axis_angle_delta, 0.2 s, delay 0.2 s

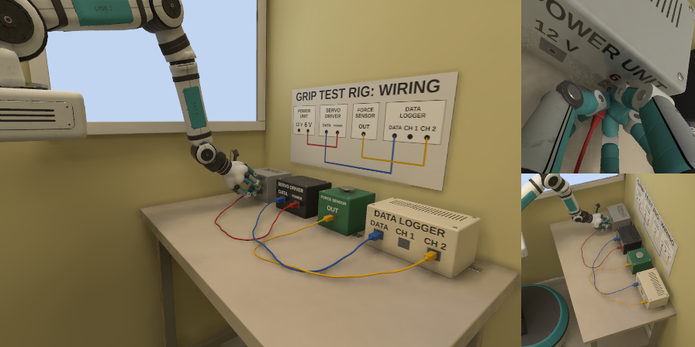R 712 142 53, 80 -5 -60, -23 -95 -22, 4, tips 0 -7 142, 8 -1 143, 2 8 142, -7 13 142, -12 -10 142. Camera 100 -670 315, 61 77 -20, 79 -62 1

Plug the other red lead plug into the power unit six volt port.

position: 0.6 -0.1 0.0; rotation: 0.63 -0.14 -0.77 0.1; gripper: 0.8; thumb: 0.0 1.7 -1.3; index: -2.8 0.7 -2.4; middle: -1.4 -2.4 -2.3; ring: 1.2 -2.1 -1.8; little: 2.0 1.5 -1.8
